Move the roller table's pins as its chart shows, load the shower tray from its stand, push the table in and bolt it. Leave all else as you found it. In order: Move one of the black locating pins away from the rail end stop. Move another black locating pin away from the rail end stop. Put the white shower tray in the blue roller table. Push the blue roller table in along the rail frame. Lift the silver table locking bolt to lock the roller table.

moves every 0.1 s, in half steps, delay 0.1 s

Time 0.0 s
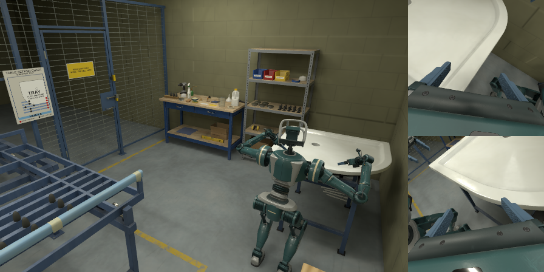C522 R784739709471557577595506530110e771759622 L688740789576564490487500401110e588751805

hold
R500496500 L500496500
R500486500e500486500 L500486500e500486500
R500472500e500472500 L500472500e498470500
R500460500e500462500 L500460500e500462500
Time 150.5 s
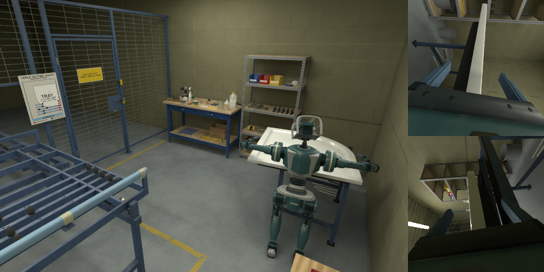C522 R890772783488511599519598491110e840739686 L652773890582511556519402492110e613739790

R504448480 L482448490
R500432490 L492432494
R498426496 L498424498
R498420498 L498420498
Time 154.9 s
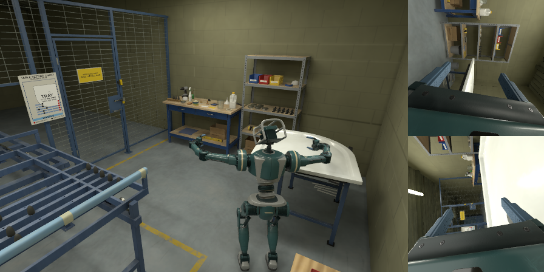C522 R768739818451510586521598500110e761726703 L497738824553511584521402499110e498726708

B510511502
B513513502
B516515503
B519518503
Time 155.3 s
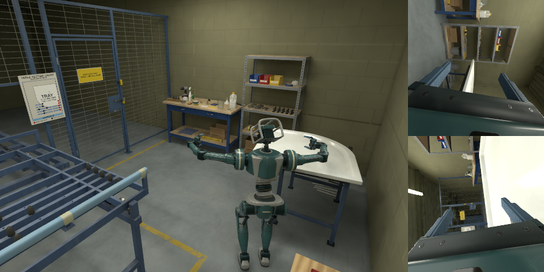C522 R763739823450510586521598500110e756726708 L491738828552511584521402499110e494726712

B521521503
B523523503
B525524504
B528526505
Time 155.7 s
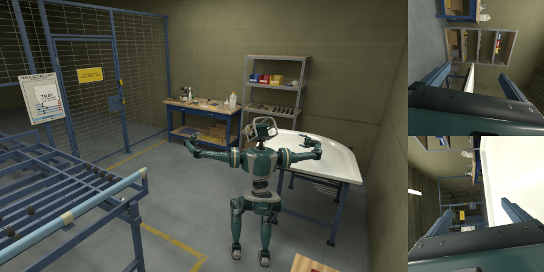C522 R752739834449510586521598500110e747726719 L481738836552511585521402500110e485726720

B530529505
B532531505
B533532505
B535533505
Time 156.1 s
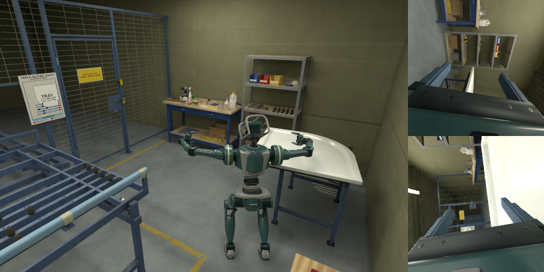C522 R737739850448510585521598501110e735726734 L465739848550511586521402500110e472726731

B536535506
B537536506
B539537506
B540538506
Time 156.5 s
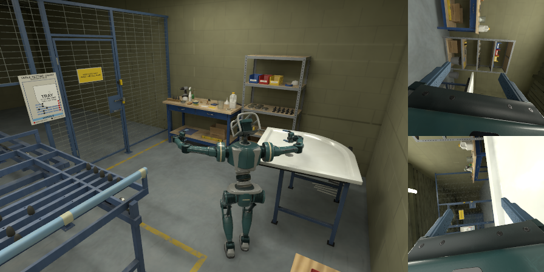C522 R719739868447510584521598501110e719726752 L447739861549511587521402500110e456726745

B540539506
B541540506
B541540507
B541540507
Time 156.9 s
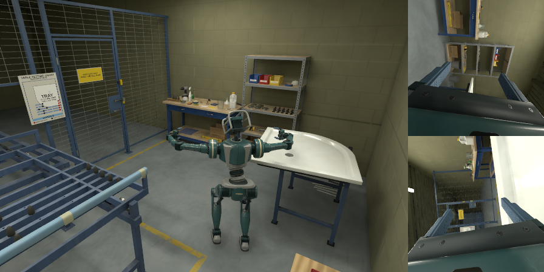C522 R701739886445510583521598501110e700726771 L429738874547511587521402501110e438726759

B541540507
B541539506
B541539506
B540539506
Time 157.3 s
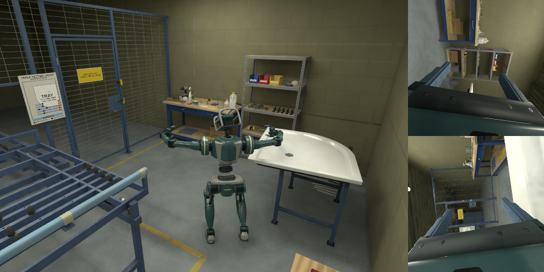C522 R676739908443510582521598502110e681726791 L406739891545511588521402501110e419726774

B539538506
B538537506
B537535506
B536534506
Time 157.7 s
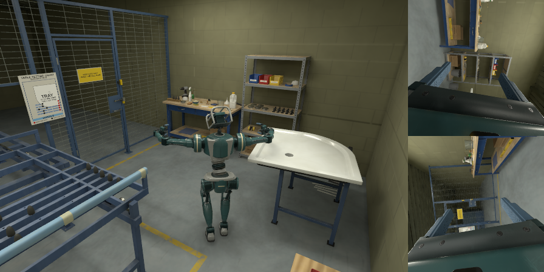C522 R656739926442510581520598502110e663726810 L385738904544511589521402502110e401726788

B534533505
B533532505
B531530505
B529527505
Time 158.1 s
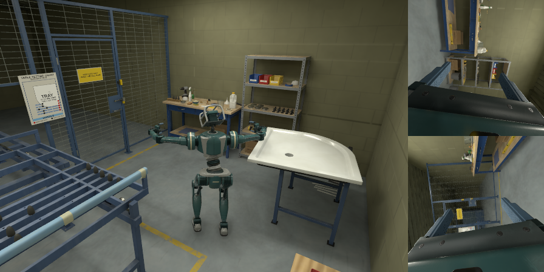C522 R638739942441510580521598502110e646726826 L367739915542511590521402502110e384726799

B526525504
B524523504
B522521503
B520519503
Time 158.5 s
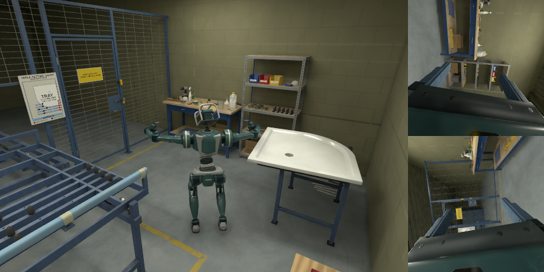C522 R624739954440510579520598503110e633726838 L354739923541511591521402502110e372726808

B517517503
B514514502
B512511502
B509508501
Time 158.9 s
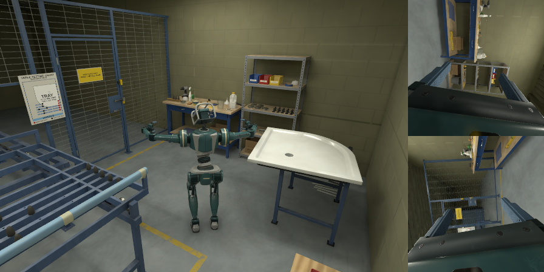C522 R615739960439510579521598503110e624726846 L346739928540511591521402502110e363726814

B506506501
B504504500
hold
B502502496
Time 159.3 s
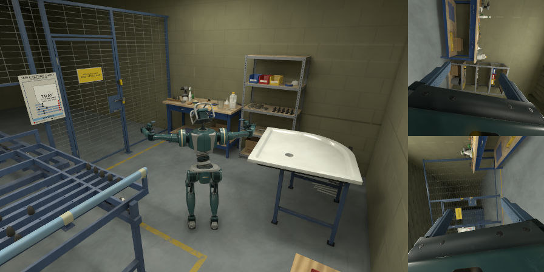C522 R612739963439510578520598503110e621726849 L342739930540511591521402502110e360726816

B504504491
B507507485
B510509480
B512511475
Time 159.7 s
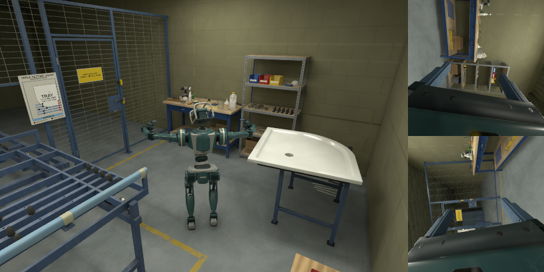C522 R615739961442510580521598502110e620726847 L345739937543511590521402502110e359726821

B515514470
B517516465
B520518460
B522519455
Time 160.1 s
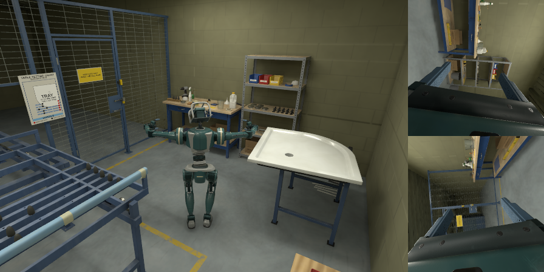C522 R622739956448510585521598501110e618726842 L351739954550511586521402500110e355726839

B524521451
B526523448
B528525443
B530527439
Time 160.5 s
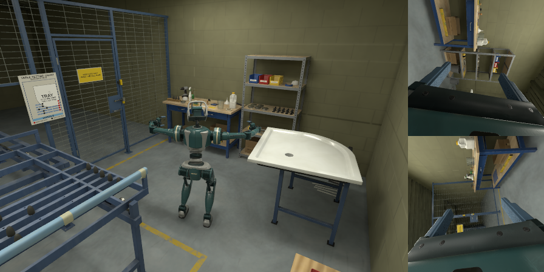C522 R636739943463510592520598497110e613726833 L368738987564511576521402496110e353726869

B532528436
B534529432
B536530429
B537532426
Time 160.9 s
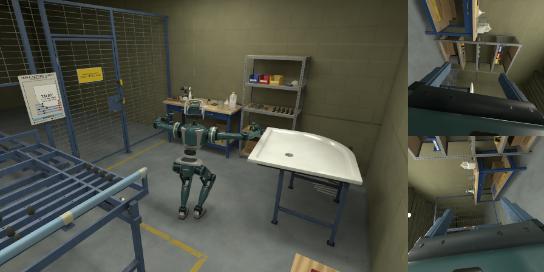C522 R648739926483510598519598493110e604726822 L395739999578511562520402492110e356726908

B538533424
B539533422
B541534420
B542535417
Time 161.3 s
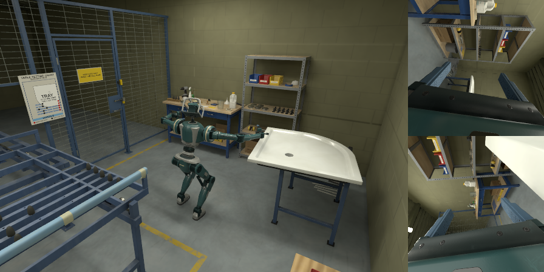C522 R658739902506510599517598489110e591726812 L434738999590511542518402488110e370726953

B542535416
B543536415
B543536415
B543536415
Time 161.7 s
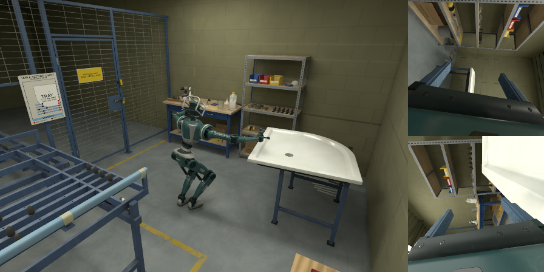C522 R663739875531510594514598485110e575726804 L485738999598511517514402484110e396726997

B543536415
B543536415
B543536415
B543536416
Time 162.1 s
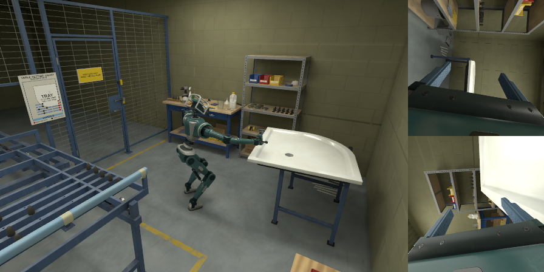C522 R660739846555510583509598482110e557726801 L542739999599511491509402481110e434726999

B542535418
B541534418
B540534420
B538533423
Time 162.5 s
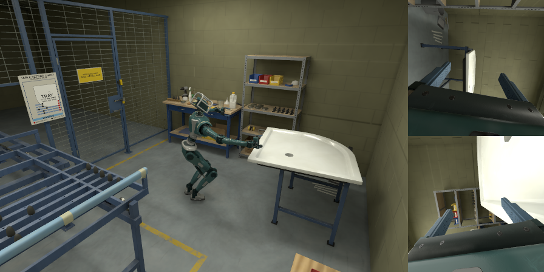C522 R650739821574510567504598480110e539726803 L597739999594511467504402479110e479726999

B537532426
B536531429
B535530431
B533528434
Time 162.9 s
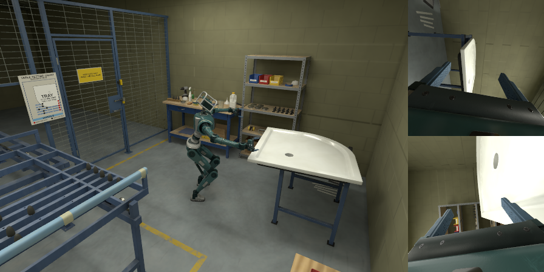C522 R639739803585510551500598479110e524726808 L639739999585511449500402479110e524726999

B531526438
B529525442
B526524446
B524522450
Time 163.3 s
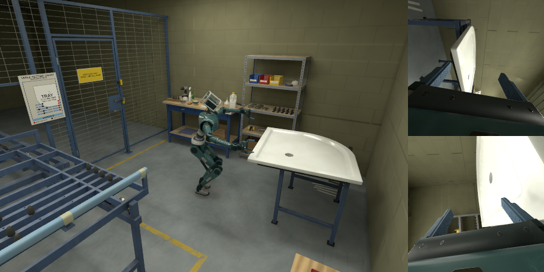C522 R624739788594510534496598480110e513726815 L676739999574511434496402479110e562726999

B522520454
B520518459
B518516464
B515514469
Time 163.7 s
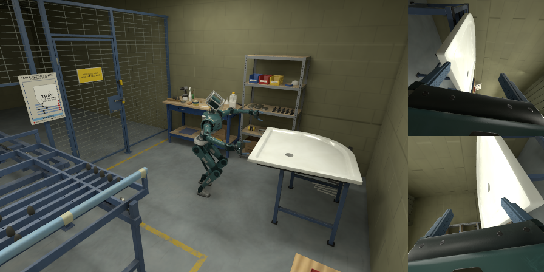C522 R610739778598510519493598480110e505726821 L703739999563511423493402480110e591726999

B513512473
B510510478
B508508484
B505505489
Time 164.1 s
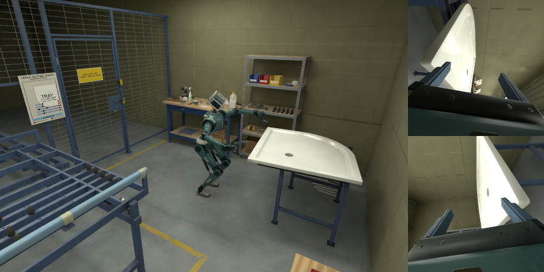C522 R603739774599510511492598481110e501726826 L715739999557511418491402481110e607726999

B503503494
hold
hold
hold
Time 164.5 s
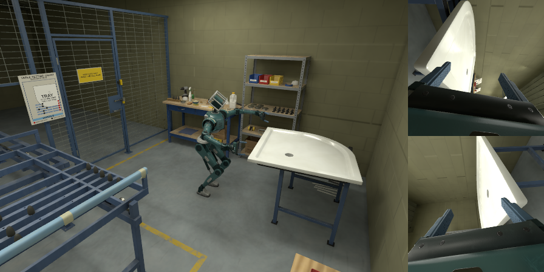C522 R601739773599510510492598481110e500726827 L717739999555511418491402481110e612726999

hold
hold
hold
B504500500
B512500500
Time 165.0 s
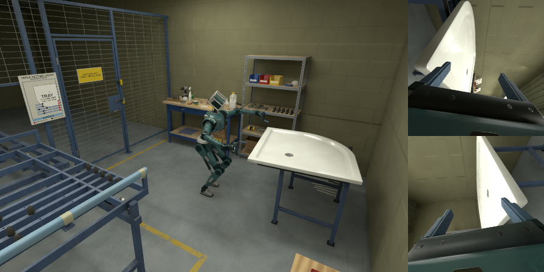C522 R601739773599510510492598481110e500726827 L717739999555511418491402481110e611726999

B522500501
B531500501
B538500501
B545500501
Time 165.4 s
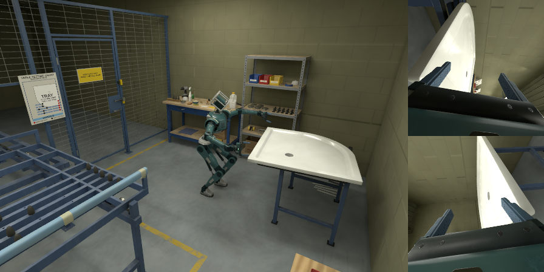C522 R611739769599510510492598481110e508726823 L727738999556511418491402481110e619726999

B552500502
B557501502
B561501502
B565500502
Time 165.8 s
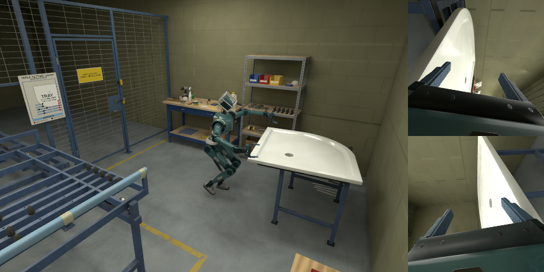C522 R634739760599510511492598481110e529726814 L748739999556511418491402481110e639726999

B568500502
B569500502
B569500502
B568500502
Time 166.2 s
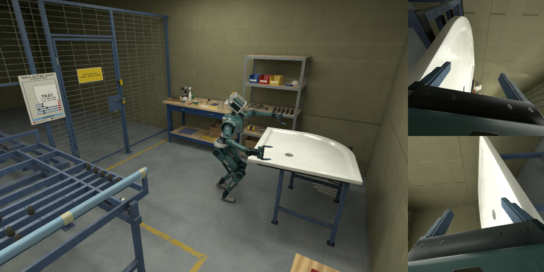C522 R662739748599510511492598481110e556726801 L774739995557511418491402481110e665726999

B566501502
B563501502
B559500502
B553500502
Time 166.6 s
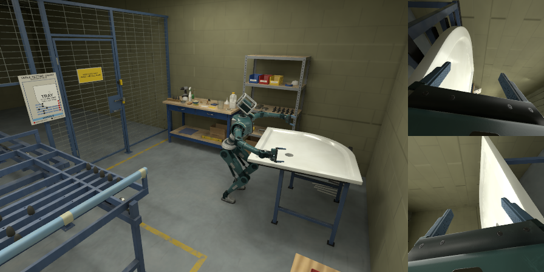C522 R689739736599511512492598481110e584726789 L800739984557511419491402481110e691726999

B546500501
B539500501
B532500501
B524500501
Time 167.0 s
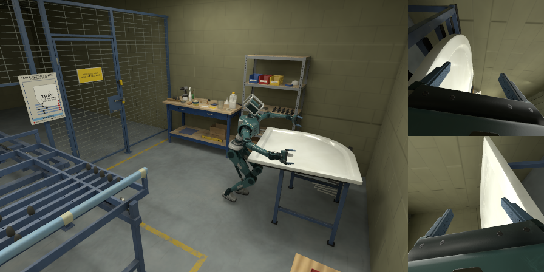C522 R706739729599511512492598481110e603726780 L816739978557511419491402480110e709726999

B515500500
B506500500
hold
hold
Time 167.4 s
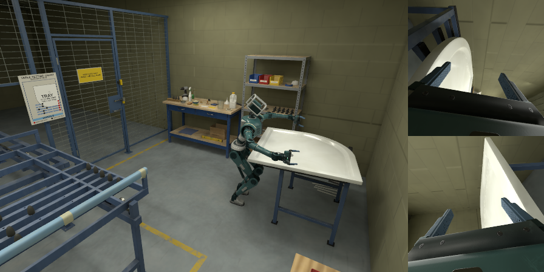C522 R713739726599511512492598481110e610726777 L823739975557511419491402480110e716726999

hold
hold
hold
R496508498 L500510502
R490520496 L498522506
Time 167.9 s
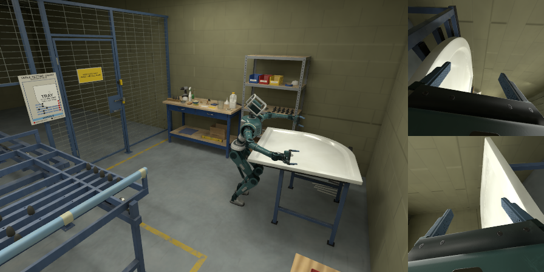C522 R713739727599510512492598481110e610726778 L822739975558511419491402481110e715726999

R480540494 L496540512500502500500
R474556490 L496556516
R472564488 L496566516500502500500
R476562490 L496566514
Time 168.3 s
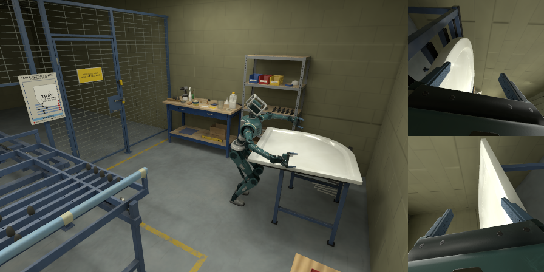C522 R709747725599510512492598481110e609729778 L822747977557511418491402481110e716728999

R484558494 L498560510
R494552498500500502500 L500552506
R498548500 L500548502
R500546500 L500546500
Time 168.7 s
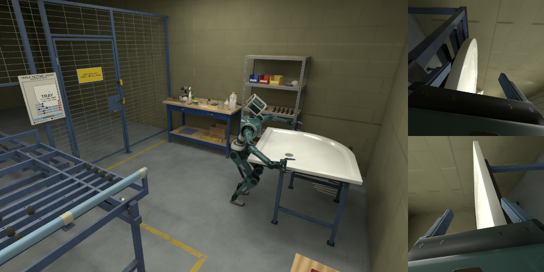C522 R705760724599511513492598481110e611733778 L821760980556511418491402481110e718733999

R502544500 L500544498
R504542500 L502542496
R512532502 L506534488
R522522504 L512522480
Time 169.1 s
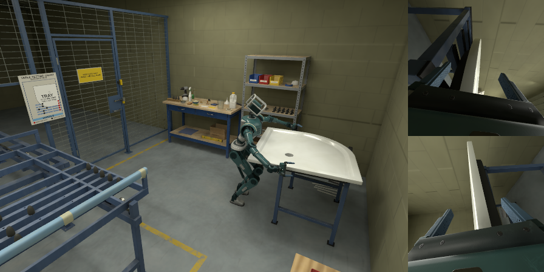C522 R705769724599511513491598481110e615738778 L821769980556511418491402481110e720737999

R532512506 L516512470
R540504510 L520504464500500502500
R542500510 L520500462
R540500508 L518500466
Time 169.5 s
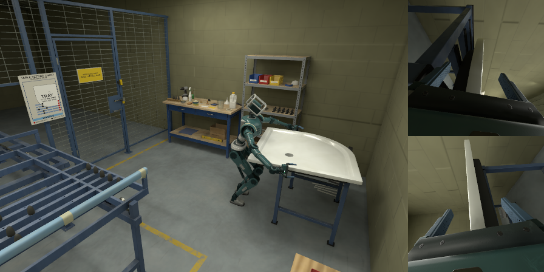C522 R712773726599511513492598481110e621740779 L824773973556511418491402481110e724740999

R532500506 L514500472
R524498506 L512500476
R516500504 L508498484
R510500502 L504500490
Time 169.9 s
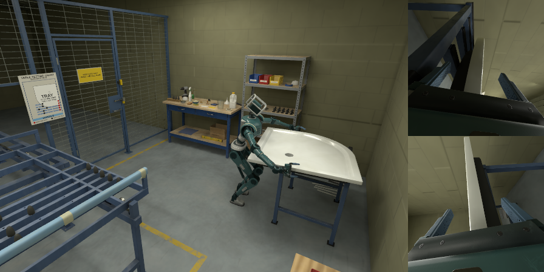C522 R719773727599511513491598481110e625741779 L827773967556511418492402481110e727741999

R504500500
hold
hold
R500500500500500500460 L500500498500500498460
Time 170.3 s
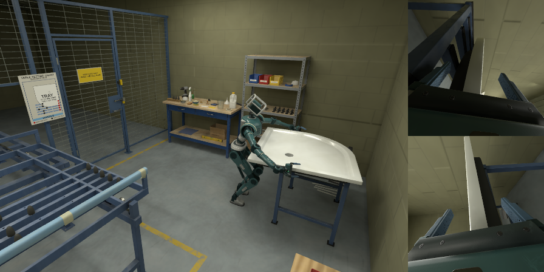C522 R720773727599511512491598481110e626741779 L828773966556511418492402481110e727741999

R500500500500500500460 L500500498500500498460
R500500500500500500460 L502502498500500500460
R500500500500500500460 L502502500500498500460
R500500500500500500460 L500500500500498500460
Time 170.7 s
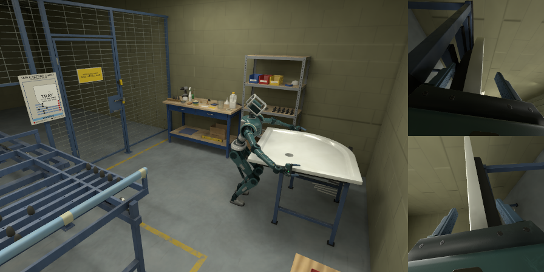C522 R720773728599511512491598481083e626741779 L828773966555511417491402481086e727741999

R500500500500500500460 L500500500500500500460
R500500500500500500460 L500500498500500500460
R500502500500500500460 L500500500500498500460
R500500500500500500460 L500500500500498500460
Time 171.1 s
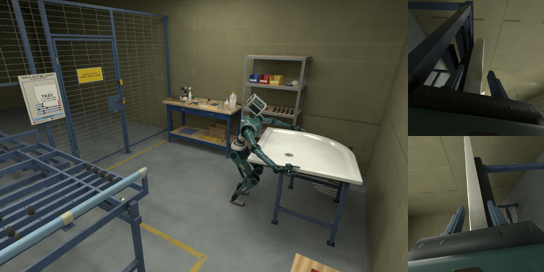C522 R720773728599511512491598481047e626741779 L828773966555511418492402481050e727741999

R498500500500500500460 L500500500500500500460
R498502498500500500464 L500500498500500500463
hold
hold
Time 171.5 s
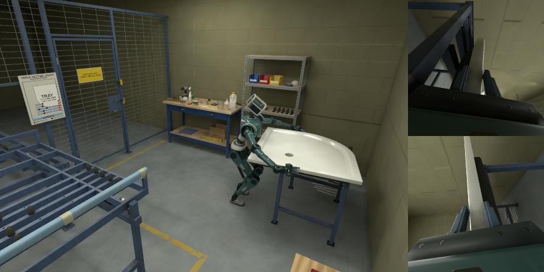C522 R720773728599511513492598481036e626741779 L828773966555511418492402481034e727741999

hold
R500500500
R500498502 L498496496
R502496504500500498500 L498492494498500498500
R502490506 L498488492
R502484506500500496500 L498482492496500496500
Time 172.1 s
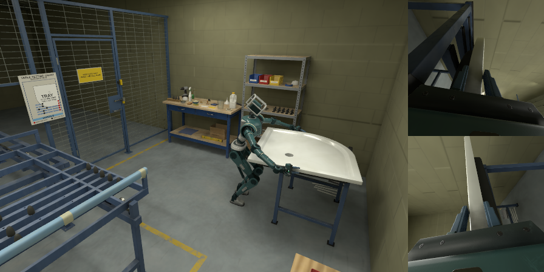C522 R720773728599511512492598481035e626741779 L828773966556511418492402481034e727741999

R502478504500500494500 L498476492
R502470504 L498468492494500494500
R502464504498500490500 L498462492494500492500
R502458504 L498456494492500492500
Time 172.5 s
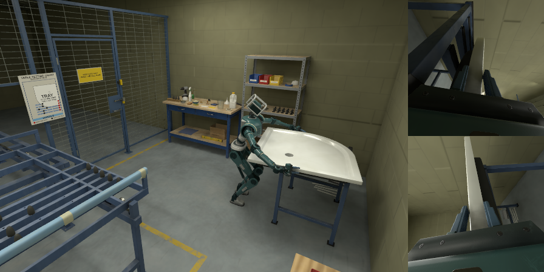C522 R720773728599511512492598481035e624741779 L828773966556511418492402481034e726741999

R500454504498500488500 L498452494492500490500
R500450504 L498448494490500490500
R500446502498500486500 L498446494
R500444502 L498442496
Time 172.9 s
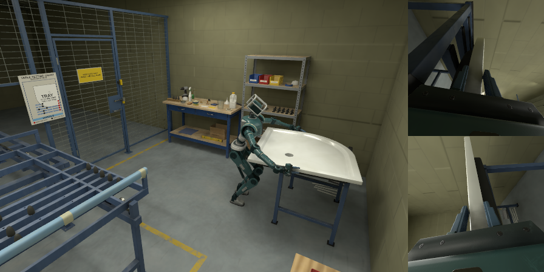C522 R720773728599511512492598481035e623740779 L828773966556511418492402481034e726740999

R500442502 L498440496488500488500
R500438502498500484500 L498438496
R500436502 L498436496
R500434502 L498434496
R500432502498500482500 L498432496
R500430500 L500430496486500488500
R502428500 L500428496
